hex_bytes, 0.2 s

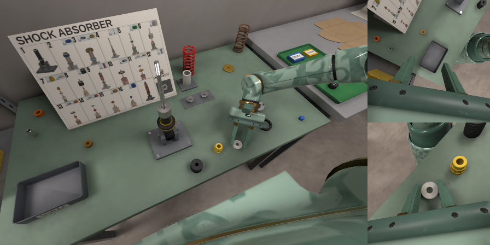R 199 526 255, -19 71 -68, -96 0 28, 35. L -440 181 131, 27 94 23, 64 1 -77, 56. Camera 545, 0 84 55, 100 0 0

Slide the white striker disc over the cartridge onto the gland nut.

7FF80180081880E7EFC6A8008008008008008007CF
